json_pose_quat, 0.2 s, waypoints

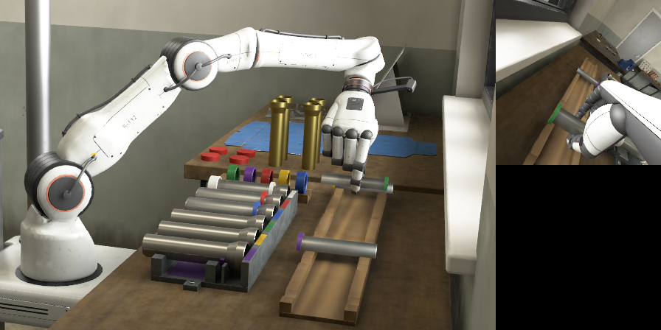R 619 269 69, 0 -4 -100, -1 -100 4, 21, tips 21 36 177, 22 93 178, 9 64 89, -14 60 80, -31 59 73. Camera 750 -1450 495, -20 95 -23, 97 22 5
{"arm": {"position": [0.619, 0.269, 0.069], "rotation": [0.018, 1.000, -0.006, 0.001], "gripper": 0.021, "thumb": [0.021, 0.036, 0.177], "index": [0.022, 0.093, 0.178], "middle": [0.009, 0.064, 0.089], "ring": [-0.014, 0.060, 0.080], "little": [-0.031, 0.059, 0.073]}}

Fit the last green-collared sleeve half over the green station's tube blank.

{"arm": {"position": [0.605, 0.252, 0.093], "rotation": [0.018, 1.000, -0.006, 0.000], "gripper": 0.006, "thumb": [0.022, 0.051, 0.174], "index": [0.024, 0.078, 0.174], "little": [-0.030, 0.059, 0.073]}}
